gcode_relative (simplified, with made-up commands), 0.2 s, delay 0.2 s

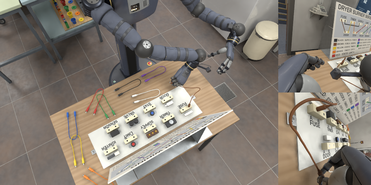R 481 17 34, -41 -33 -85, 62 -78 1, 0, tips 16 37 125, 16 58 127, 6 44 64, -10 41 57, -21 41 52. L 539 236 140, -15 -79 -59, -96 25 -9, 96, tips 15 12 123, 21 -106 124, 4 -106 125, -13 -107 122, -28 -104 102. Camera 941 -442 1131, -42 20 -89, 51 86 -4

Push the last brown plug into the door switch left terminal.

T1 G91 G1 X0.9 Y-2.0 Z1.8 A0.8 B-1.3 C0.0 S0.0
